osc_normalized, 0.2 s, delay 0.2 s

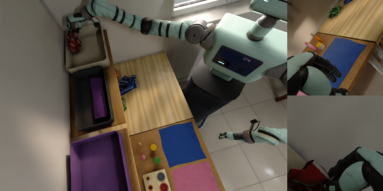R 432 -791 474, 42 -35 -84, 64 -54 54, 0, tips 13 27 104, 19 39 104, 3 40 106. L 357 198 142, 0 0 -100, -58 82 0, 24, tips 12 -21 105, 18 -58 106, 3 -58 106. Base. Camera 669 -94 955, -28 -29 -92, -59 80 -7

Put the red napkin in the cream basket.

[-0.031, 0.027, -0.036, 0.045, 0.043, -0.001, 1.00, 0.000, 0.000, 0.000, 0.000, 0.000, 0.000, 0.000, 0.000, 0.000, 0.000, 0.000, 0.000, 0.000, 0.000, 0.000, 0.41, 0.000, 0.000, 0.000, 0.000, 0.000, 0.000, 0.000, 0.000, 0.000, 0.000, 0.000, 0.000]
